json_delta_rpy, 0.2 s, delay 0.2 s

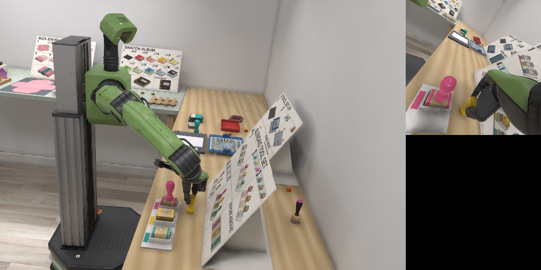R 425 -565 58, 1 6 -100, 43 90 6, 13, tips 16 27 124, 15 65 125, 7 45 62, -10 43 55. Base. Camera 379 -1510 675, 6 92 -39, 100 -3 10

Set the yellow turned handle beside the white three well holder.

{"arm": {"position": {"x": 0.7, "y": 0.3, "z": 0.5}, "grip": 0.19, "thumb": {"thumb_x": -0.2, "thumb_y": -3.0, "thumb_z": 0.1}, "index": {"index_x": -0.4, "index_y": 2.8, "index_z": 0.0}}}
